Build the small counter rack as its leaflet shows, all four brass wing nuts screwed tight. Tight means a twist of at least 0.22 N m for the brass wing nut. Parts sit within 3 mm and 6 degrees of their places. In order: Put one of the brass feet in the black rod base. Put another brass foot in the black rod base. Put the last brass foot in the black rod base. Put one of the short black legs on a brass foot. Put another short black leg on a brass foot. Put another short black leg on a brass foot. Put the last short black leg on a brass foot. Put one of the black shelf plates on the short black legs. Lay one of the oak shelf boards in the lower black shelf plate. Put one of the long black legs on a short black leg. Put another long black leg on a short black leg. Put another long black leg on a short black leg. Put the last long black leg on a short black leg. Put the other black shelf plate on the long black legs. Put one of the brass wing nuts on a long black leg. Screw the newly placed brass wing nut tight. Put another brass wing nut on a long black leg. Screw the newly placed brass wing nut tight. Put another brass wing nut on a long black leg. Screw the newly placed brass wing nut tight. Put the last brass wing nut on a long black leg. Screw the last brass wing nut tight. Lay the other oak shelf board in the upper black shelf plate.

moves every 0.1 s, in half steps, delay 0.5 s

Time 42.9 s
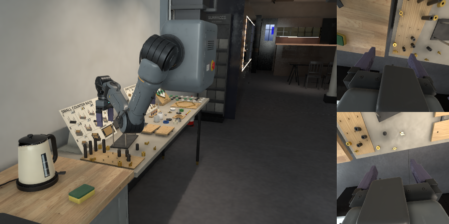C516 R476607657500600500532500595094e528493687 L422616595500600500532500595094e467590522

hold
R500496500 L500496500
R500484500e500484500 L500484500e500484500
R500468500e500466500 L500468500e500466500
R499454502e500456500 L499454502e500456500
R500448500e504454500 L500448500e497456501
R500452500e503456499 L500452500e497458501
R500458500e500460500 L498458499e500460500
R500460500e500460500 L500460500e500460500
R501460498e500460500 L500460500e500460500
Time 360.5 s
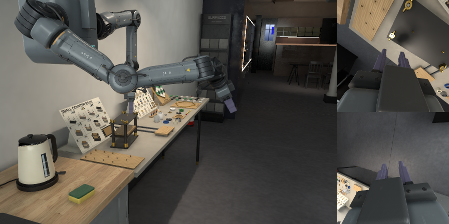C516 R573576531551581529503532405034e466540484 L447621666500598480481519596037e447477685

L548492475491464505500
L547490472490464502500
L545490471490466502500
L545492471492466503500
L545492471492464503500
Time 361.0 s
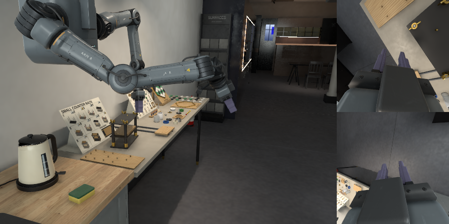C516 R573576531551581529503532405034e466540484 L461619661505596473450526582037e446476685

L544492469490464504500
L542492468490464504500
L540490467492464503500
L539492464492466503500
L539492464490466502500
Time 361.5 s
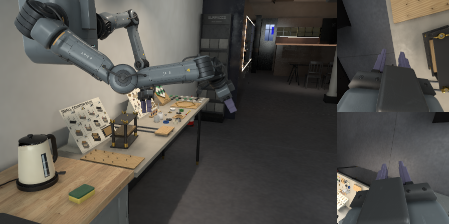C516 R573576531551581529503532405034e466540484 L474616654512594468424530558037e443478686

L539492464490464502500
L537492464492464503500
L537492459490464504500
L534492460490464504500
L534490460492466503500
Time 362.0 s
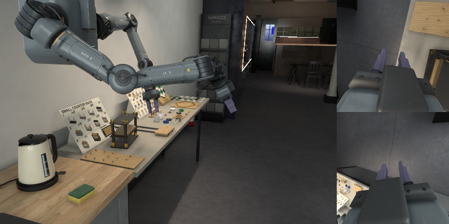C516 R573576531551581529503532405034e466540484 L486614643521591465408531523037e440484688

L531490459492466503500
L529492458490464502500
L529492458490464502500
L527492457492464503500
L526492455491466505500
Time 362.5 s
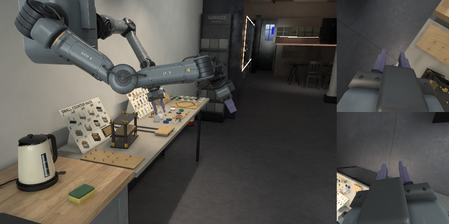C516 R573576531551581529503532405034e466540484 L495612634529589465404528491037e437491689

L521494455490466504500
L521492455490464502500
L520494454492464503500e491576481
L519494451492464503500
L517494451492464503500
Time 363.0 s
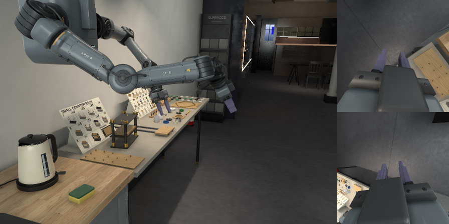C516 R573576531551581529503532405034e466540484 L503609622538587470413523457037e435503689

L516494452492466503500
L514494452490466504500
L514492452490464504500
L514492452492464503500
L514494452492464503500
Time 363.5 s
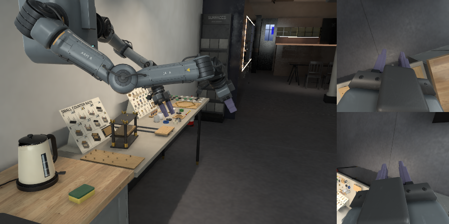C516 R573576531551581529503532405034e466540484 L508608609544586476432515428037e432522685

L511494453491466505500
L512494457492468503500
L512496462492470503500
L507498475495480502500
L503498488497490501500
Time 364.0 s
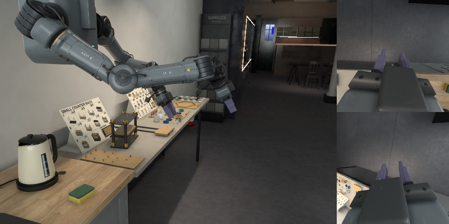C516 R573576531551581529503532405034e466540484 L513606595549586485463505407037e437545671

L499500497
hold
hold
hold
B501500504
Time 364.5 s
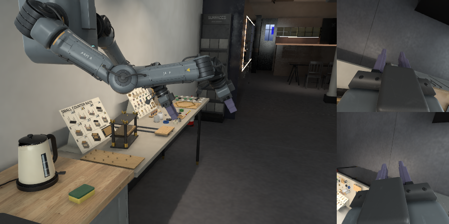C516 R573576531551581529503532405034e466540484 L515604586549587491484498401037e441556658

B504499510
L502500501 B507499518
B509499525
B511499532
B514498539
B516498546
B518498552
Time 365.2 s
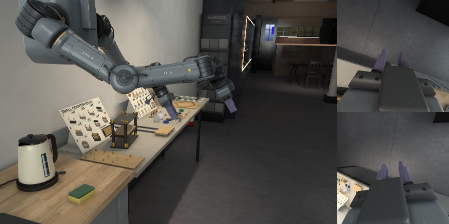C516 R574576533550581530505532405034e468540485 L515604588549587492486499401037e440556658

B520498557
B522497562
B524497567
B525498571
B527498575
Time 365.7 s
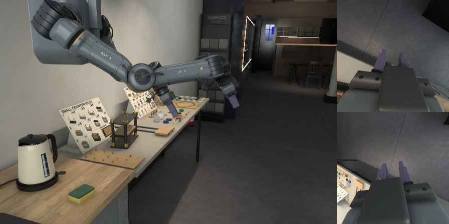C516 R582576558545581537519532407034e486540496 L515604603550587499501498400037e429556662

B528498578
B528497580
B529497581
B529497582
B529498582
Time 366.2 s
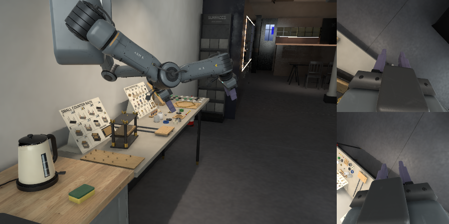C516 R586576597536581546539532414034e505540513 L511604626549587510523498403037e415556664

B529498582
B529498581
B528497580
B527497577
B526497574
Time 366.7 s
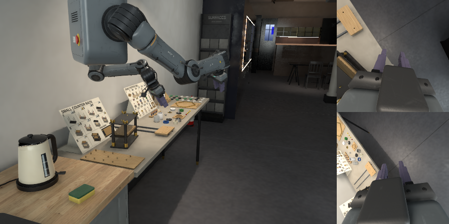C516 R578576650520581555564532430034e526540545 L498604655543587525552498414037e394556662

B525498569
B524498565
B522498561
B520498556
B517498550
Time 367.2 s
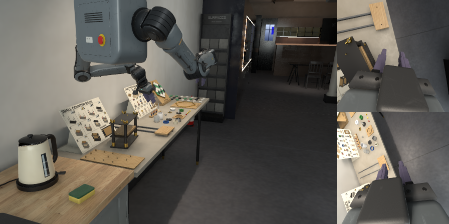C516 R550576702501581559583532455034e537540589 L473604680533587538577498437037e372556651

B515498544
B513498538
B511498531
B508499523
B506499516
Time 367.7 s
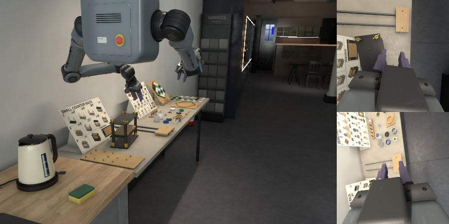C516 R522576732487581557592532476034e535540618 L452604692523587544590498456037e361556640

B503500509
hold
hold
hold
hold
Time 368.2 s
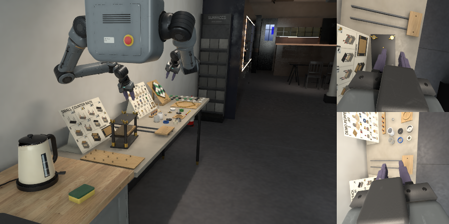C516 R505576743480581555594532487034e532540630 L441604696518587547594498467037e357556635

hold
L507500518500500500490
L516500539
L522498551
L519500552
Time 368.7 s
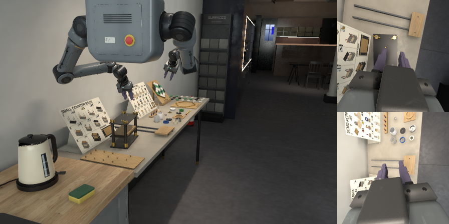C516 R503576745479581555594532488034e532540631 L439604696517587547595499469037e356556634

L515500541
L511500526
L507500514
hold
L500498504
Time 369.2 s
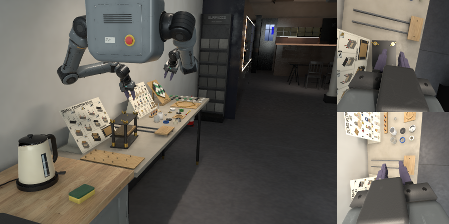C516 R503576745479581555594532488034e532540631 L442604704517587547595498469028e361557638

hold
L500500500
hold
hold
L504502500498500499500
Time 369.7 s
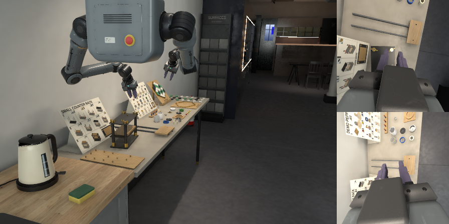C516 R503576745479581555594532488034e532540631 L444605710517587547595499469027e365558642

L520508500495502496500e506496511
L539516499493504491500e512492523
L557526498488506488500e522494529
L573532496483510484500e534492536
L588532498482510481500e539486545
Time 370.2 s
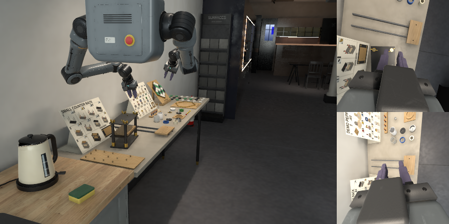C516 R503576745479581555594532488034e532540631 L444605710517587547595498469027e365558642

L591534500480510481500e545480552
L592532502480510481500e550474556
L587526511481510483500e554466558
L578522520483510484500e557458559
L567516533487510486500e556452558
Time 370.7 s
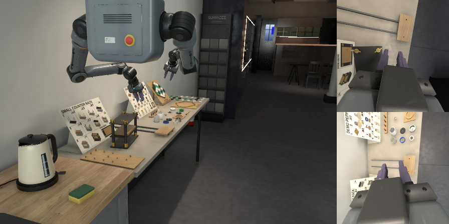C516 R503576745479581555594532488034e532540631 L462612710530589534592482464027e373556651

L550508545490508487500e553448555
L536496559493506491500e551442550
L522486570497504492500e547440544
L512478575501502492500e541442537
L502472572504502495500e533448529
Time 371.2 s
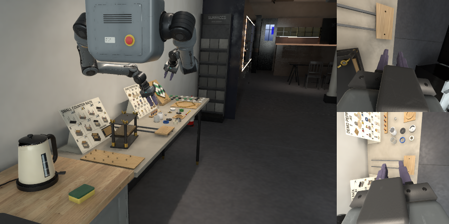C516 R503576745479581555594532488034e532540631 L483619713545588517585464461027e385548663

L496466570506502496500e530454526
L495468559505500498500e523462518
L494474545505500498500e516472513
L497484527e510484507
hold
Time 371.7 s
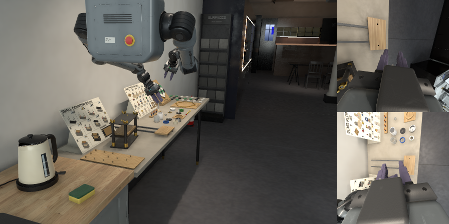C516 R503576745479581555594532488034e532540631 L490616731553584512579456458027e398533676

hold
L500500500
hold
hold
hold
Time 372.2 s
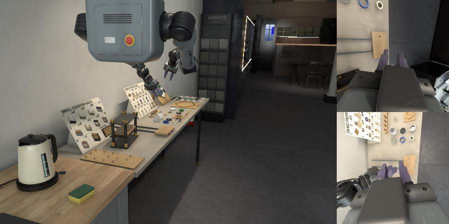C516 R503576745479581555594532488034e532540631 L489609743555582515578456456027e404524681

hold
L501500498
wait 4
R497500503502500501500
R491500507504500500500e507494503
R488500508506500501500e516490504
R487500510506498501500e517488505
R485506511507498503500e519486506
R485514509507498503500e524482506
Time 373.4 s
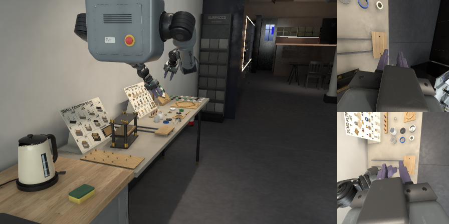C516 R503576745479581555594532488034e532540631 L489609743555582515578456456027e404524681

R487520505506496502500e526480505 L500500500
R491528501505494504500e529480504
R500536496502494505500e530480502
R511544489499496506500e534478502
R520552483495496507500e535476500
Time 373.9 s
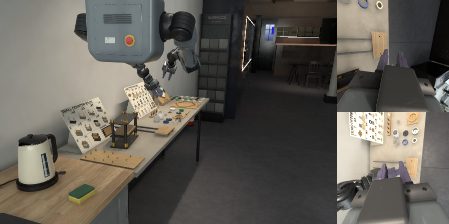C516 R499577747478577560594534491034e537536633 L489609743555582515578456456027e404524681

R532556477493496506500e535478500
R542556472491496505500e534478497
R550556469490498504500e532480496
R554552466487500505500e530480495
R554546464487500505500e529480497
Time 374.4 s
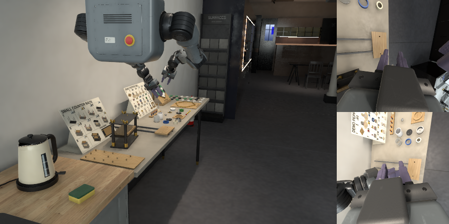C516 R498585747473575561593538495034e543532633 L489609743555582515578456456027e404524681

R554540466488500503500e525482498
R549532473488502502500e517488496
R538524477490502502500e512492497
R527516483493502501500e510494498
R515508491496500500500e504496500
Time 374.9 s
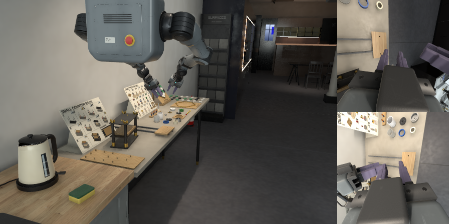C516 R510601739468578553591542494034e552526633 L489609743555582515578456456027e404524681

R503502497e500498500
hold
hold
hold
R500502500 L500502500
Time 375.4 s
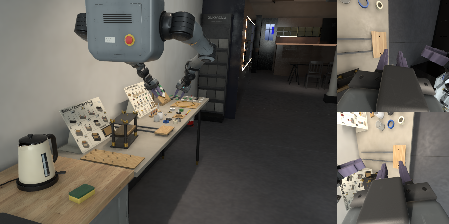C516 R522609732466582546590543488034e557523631 L489609743555582515578456456027e404524681

R500508500e500506500 L500508500e500506500
R500518500e502516501 L500516500e499516502
R498528499e502528501 L500526500e497528501
R500536500e501538498 L500536500e498538499
R500544500e498544499 L500546500e501544498
R500552500e496548500 L500554500e505548498
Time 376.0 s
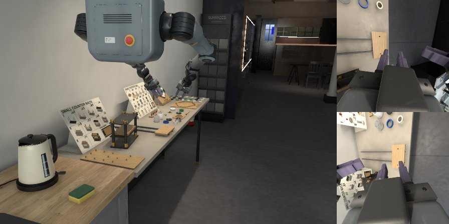C516 R523609732466583545590543488034e557523632 L489609743555582515578456456027e404524681

R500554500e494548499 L500554500e505548498
R500548500e497544501 L500546500e501544498
R500542500e500542500 L500542500e498542499
R500540500e501542498 L500540500e498542499
R500538500e503540499 L500538500e498540499
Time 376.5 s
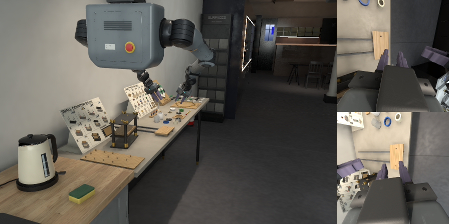C516 R523618731466583545590543488034e557531632 L489618743555582515578456456027e404532681

R500540500e503540499 L500540500e497540501
R502544501e500544500 L499546502e500544500
R500546500e498546499 L500546500e500546500
R498544499e500544500 L501542498e498544499
R500540500e501542498 L500540500e498542499
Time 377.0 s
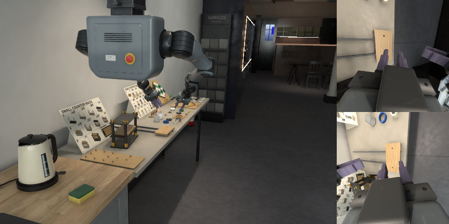C516 R522631732466583545590543488034e556544632 L489631743555582515578456456027e405545680

R502542501e500542500 L499544502e500542500
R500544500e500544500 L500544500e500542500
R498544499e500544500 L500544500e498544499
R500544500e500544500 L500544500e498544499
R502544501e500544500 L500544500e498544499
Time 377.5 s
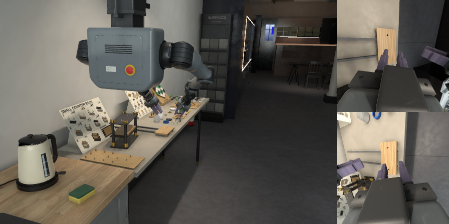C516 R522643731466583545590543488034e556556632 L489643743555582515578456456027e405557680

R500538500e504540500 L500536500e496540500
R500528500e508534497 L500526500e492534503
R500516500e505522498 L500516500e495522502
hold
hold
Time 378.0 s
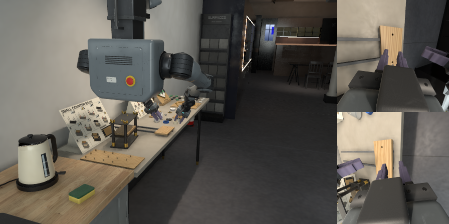C516 R522655732466583545590543488034e556568632 L489655743555582515578456456027e405569680

hold
L500504500
R500502500
R497500503500500500493
R480492507 L500500500
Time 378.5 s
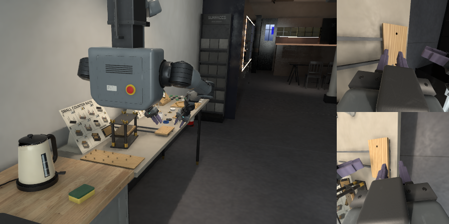C516 R522661731466583545590543488034e558575632 L489661743555582515578456456027e404576681

R458484512
R439482520
R437488521501502498504
R455504513
R481520505500500500500
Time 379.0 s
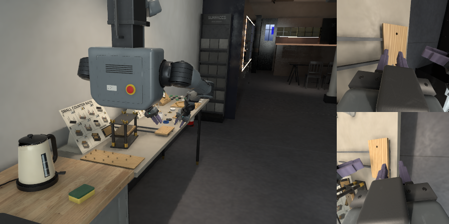C516 R522662732466583545590543488034e557575632 L489662743555582515578456456027e404576681

R496520500
R499512502
hold
hold
hold
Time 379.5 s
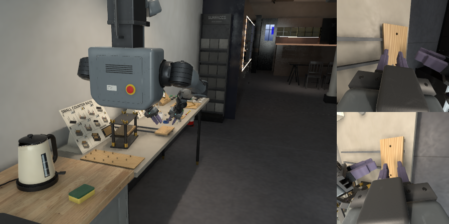C516 R509659736467583546590542488027e549575636 L489662743555582515578456456027e404576681

hold
hold
R503524499 L501524498
R503544499 L501544498
R500548496 L500548496
R500534500 L498536499
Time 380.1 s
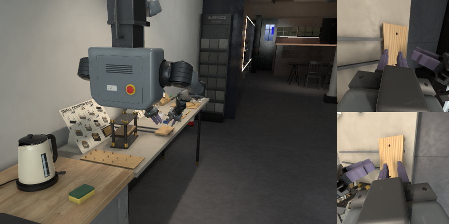C516 R508662736467583545590543488027e546576636 L489662743555582515578456456027e404576681

R499524502 L499524502502500501500
R499518502 L503518499
R495512502 L507510499
R488504503 L510504498
L508500497
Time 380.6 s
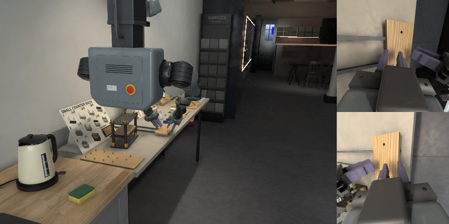C516 R508670736466583545590543488027e541579637 L489670742555582515578456456027e408580679

hold
hold
R493498501
L507498499
R488498503 L512498497
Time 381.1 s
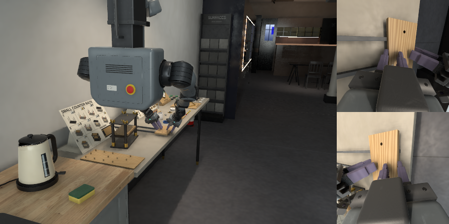C516 R508673736467583545590542488027e534581637 L490673742554583515579457456027e411582678

R482498506 L518498494
R478498506 L521498492
R474498504 L523498488
R472492503 L525492487
R471484503 L526482485
R471466503502496505507 L528466486498502495507
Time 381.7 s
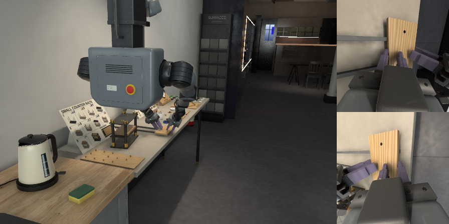C516 R508673737468583545590542487028e533581638 L490673742554583516579457456028e412582678

R469448502 L527450483
R467430497503490508500 L525432476497500492500
R463418491502486510500 L522420468497496492500
R460412487502486510500 L521414466497496492500
R460412487502486510500 L521412466498496490500
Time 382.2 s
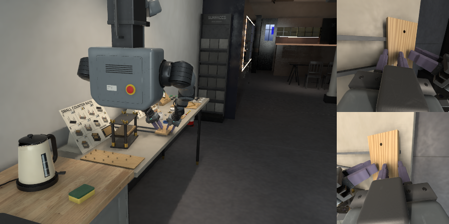C516 R507672737470584545591540486030e535580638 L490672742551584517581459457030e410580679

R462410486502484510500 L521412466498496490500
R462414486502484510500 L520416467499496491500
R463428489502488510500 L523428473499498491500
R464444493502490510500 L523446477497498492500
R467462497 L525464482
